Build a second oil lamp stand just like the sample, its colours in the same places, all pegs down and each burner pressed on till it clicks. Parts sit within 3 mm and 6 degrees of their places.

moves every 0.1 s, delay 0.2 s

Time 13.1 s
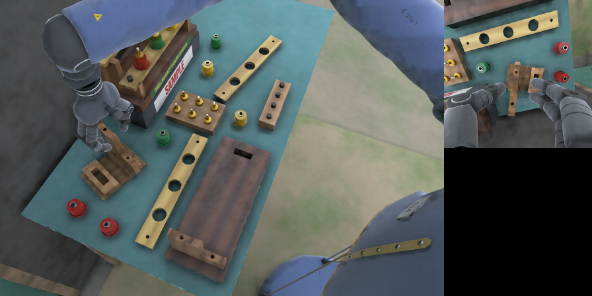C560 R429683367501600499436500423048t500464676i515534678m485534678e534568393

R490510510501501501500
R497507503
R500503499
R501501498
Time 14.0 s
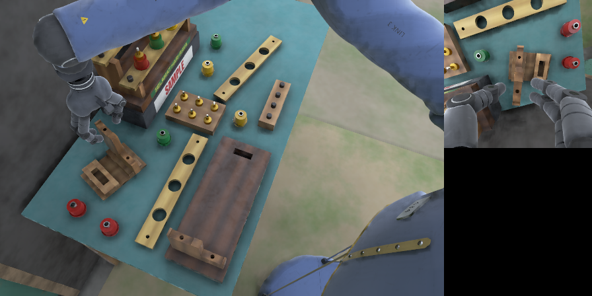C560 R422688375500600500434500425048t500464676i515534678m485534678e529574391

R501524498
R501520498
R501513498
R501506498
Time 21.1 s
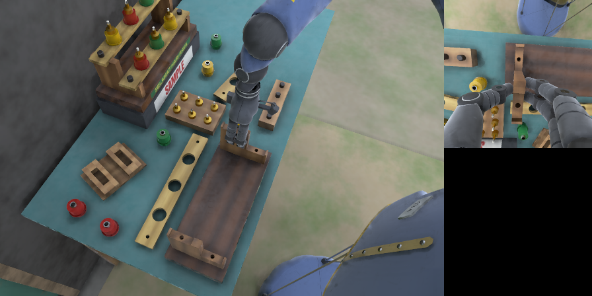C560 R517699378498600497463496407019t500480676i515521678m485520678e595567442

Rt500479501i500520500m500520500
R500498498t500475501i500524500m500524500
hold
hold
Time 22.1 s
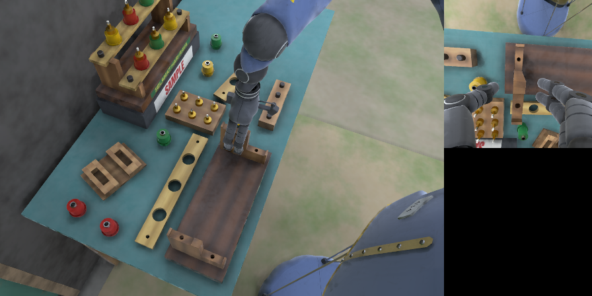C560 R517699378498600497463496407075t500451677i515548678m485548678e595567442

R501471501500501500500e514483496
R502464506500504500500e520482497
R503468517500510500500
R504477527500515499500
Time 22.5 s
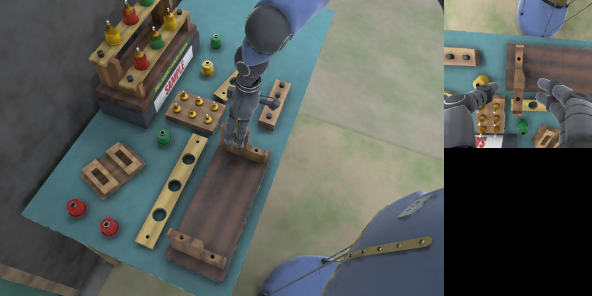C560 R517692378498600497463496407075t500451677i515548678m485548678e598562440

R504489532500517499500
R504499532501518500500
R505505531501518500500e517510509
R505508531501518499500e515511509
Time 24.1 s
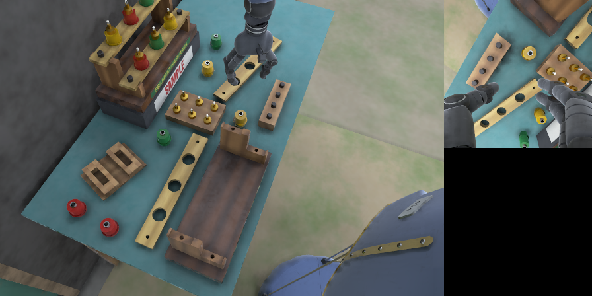C560 R524697433498600499401498484075t500451677i515548678m485548678e626574453

R505509531501517499500
R505509532501518499500
R504510532501518500500e504512504
R504509531501517500500e503512504
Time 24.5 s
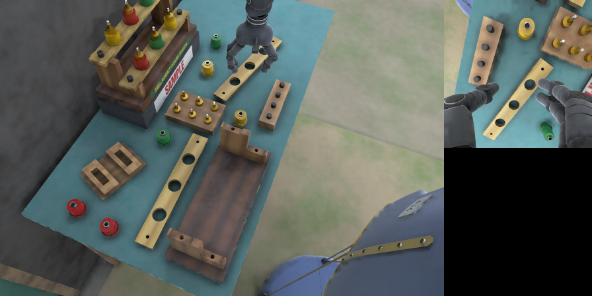C560 R525702448499600499401499511075t500451677i515548678m485548678e629580455

R505509531501517500500e502512504
R505510531501517500500
R505512530501517500500
R504514526501515500500
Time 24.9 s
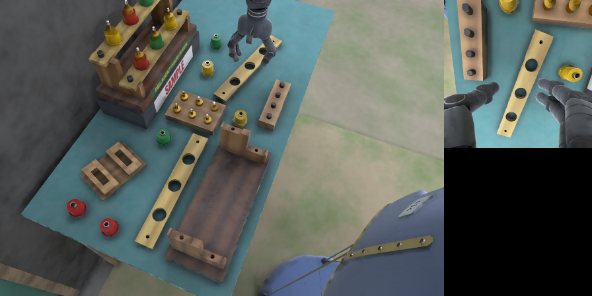C560 R527707463499600499407499537075t500451677i515548678m485548678e630584457

R503517518501510500500
R501518509501506500500
R501513502
R500505499e498504501
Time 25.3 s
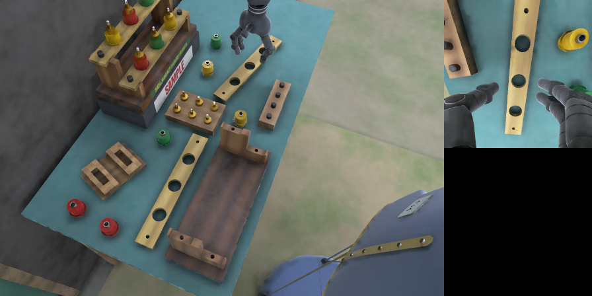C560 R529714475500600500417500556075t500451677i515548678m485548678e630590459

R500501498e498501500
hold
R500499499
R500498499
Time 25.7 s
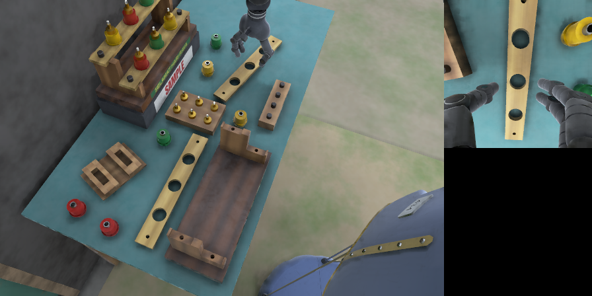C560 R529719475500600500419500558075t500451677i515548678m485548678e629592459

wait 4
R500497499
hold
hold
hold
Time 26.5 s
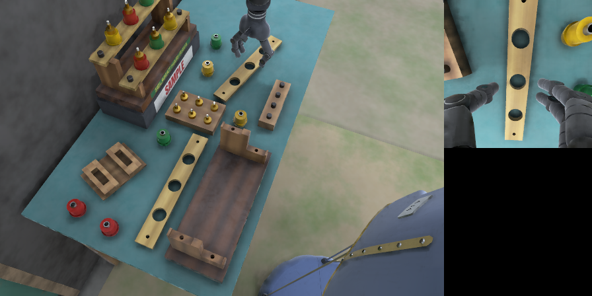C560 R529719476500600500419499558075t500451677i515548678m485548678e629592459

R500508499
R500518499
R500520499
R500516499
R500510498
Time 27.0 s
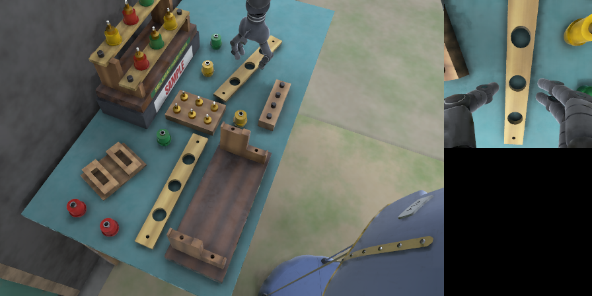C560 R529723476500600500419500558075t500451677i515548678m485548678e628595460

R500505498
hold
hold
R501498499
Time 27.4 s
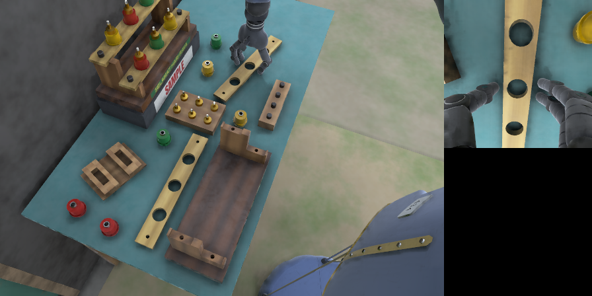C560 R529729476500600500419500558075t500451677i515548678m485548678e627598460

hold
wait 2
Rt500508500i500492500m500492500
Rt500512500i500488500m500488500
Rt500512500i500488500m500488500
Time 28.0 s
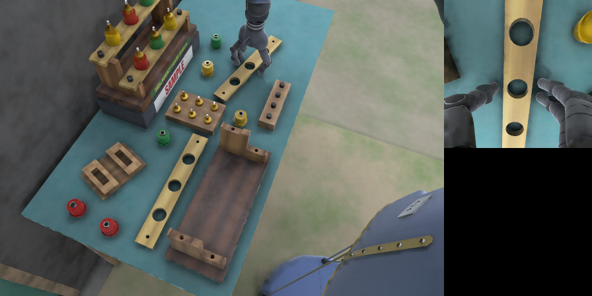C560 R529729476499600500419499558075t500451677i515548678m485548678e628598460

Rt500511500i500489500m500489500
Rt500505499i500497500m500497500
Rt500513496i500491498m500491498
Rt500522493i500484496m500484496
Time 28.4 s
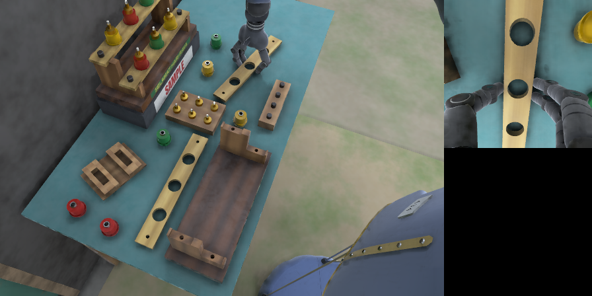C560 R529729476499600500419499558053t500462677i515537678m485537678e628598460

Rt500522493
R500494499t500524493i500481495m500481495e496497499
R500489499
R499479497
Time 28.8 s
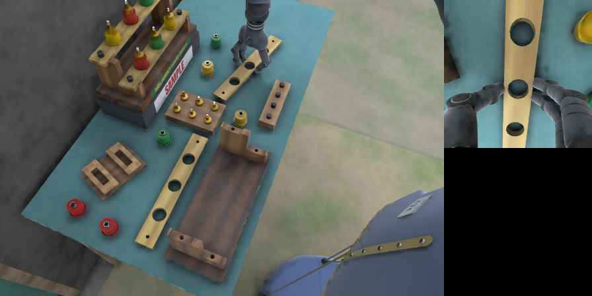C560 R529729476499600500419499558050t500464676i515536678m485536678e628598460

R499468496500499500500t500523493
R497460491500495500500
R494458483499489500500e496478494
R491466477499485499500e493480494
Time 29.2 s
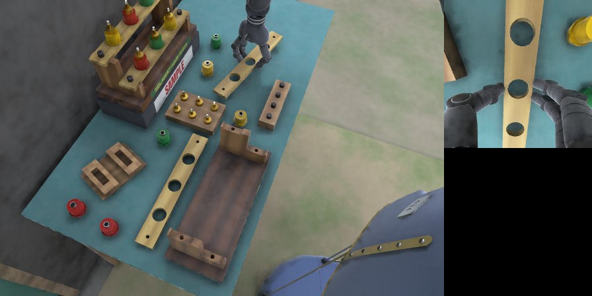C560 R529721475499600500418499558050t500464676i515536678m485536678e629594459

R490477473500482499500e491488496
R490487473500482499500e490492497
R490489473500482500500e489491496
R491489472500482500500e490491496
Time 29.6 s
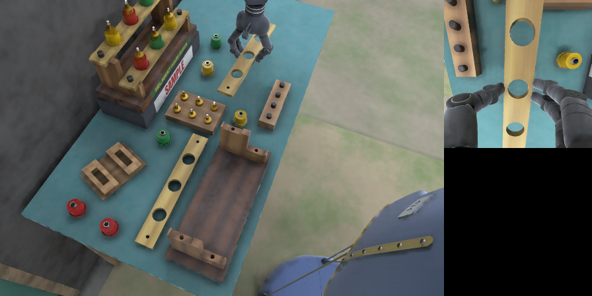C560 R525708466499600500408499539050t500464676i515536678m485536678e628585457

R492488472499482500500e490492496
R492488471499481500500
R492488472500481500500
R492488472500482500500
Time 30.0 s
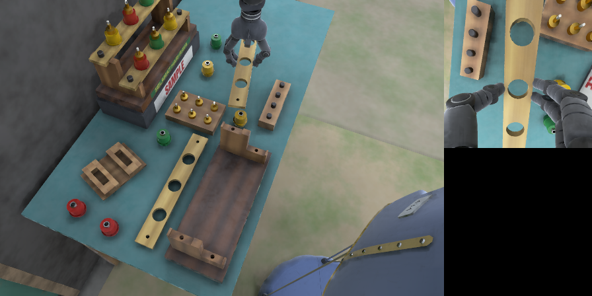C560 R522704455499600500401499512050t500464676i515536678m485536678e624580455

R492488472499482500500
R493489472499481500500
R493489472500481500500e488490494
R493488472500482500500e488488493
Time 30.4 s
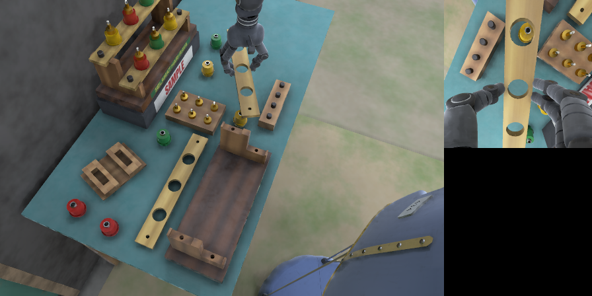C560 R518700443499600500401499483050t500464676i515536678m485536678e621576453

R494488471500482499500
R495489471499482499500
R495489472499482500500
R495488472500482500500
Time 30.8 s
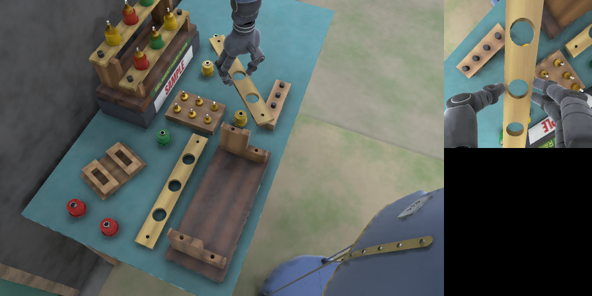C560 R516696431500600500410500456050t500464676i515536678m485536678e616570450

R496488472500481500500e489489492
R495488471500481500500
R496488471499482500500
R496489472499482500500
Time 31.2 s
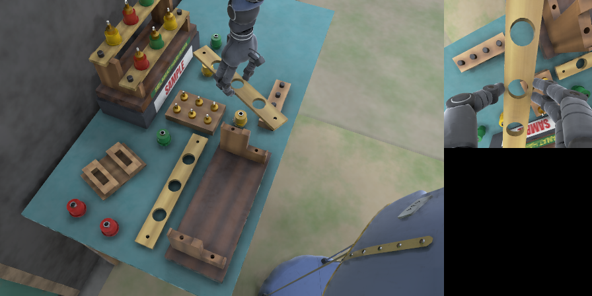C560 R514692419500600500426500433050t500464676i515536678m485536678e611566446

R497489472500482499500
R497489471500481499500e488489491
R497488470500481500500e490489491
R498488470500482500500e491490492
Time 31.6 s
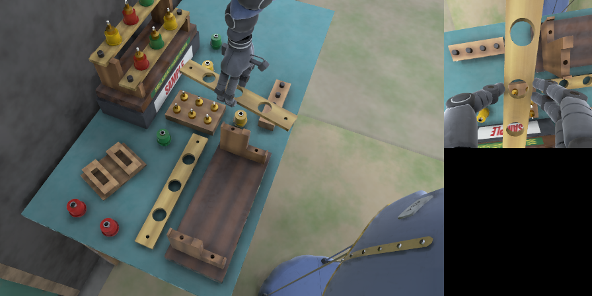C560 R513688407501600500448500415050t500464676i515536678m485536678e607561443

R498488472499482500500e490491491
R499489472499482499500
R499489471500482500500
R499489471500482500500
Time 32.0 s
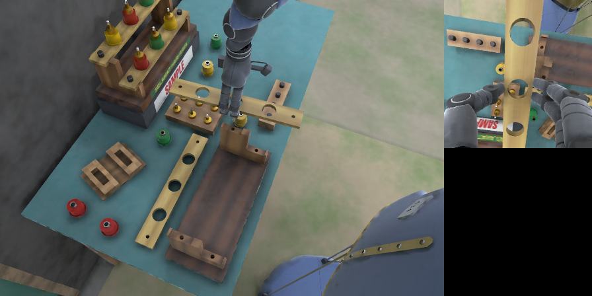C560 R512683395501600500475500403050t500464676i515536678m485536678e602555438

R499489471500481499500t500522494
R499488471500482500500e490490489
R500488470499482500500e492489489
R502489471499481499500
